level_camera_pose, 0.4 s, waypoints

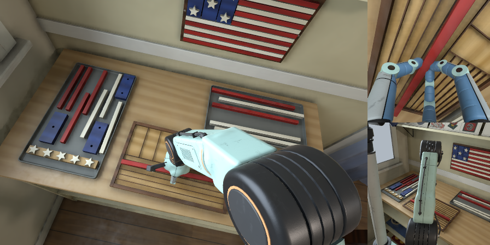R 50 768 205, 0 100 0, 20 0 98, 10, tips 0 -20 147, 7 6 144, -6 6 144. Base. Camera 1647, 9 88 46, 99 -10 0
R513692301500600500520500598010t500500500i500500500m500500500 B500500500

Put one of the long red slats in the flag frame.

R512692301498600500521501598000t500521489i499486495m502485495
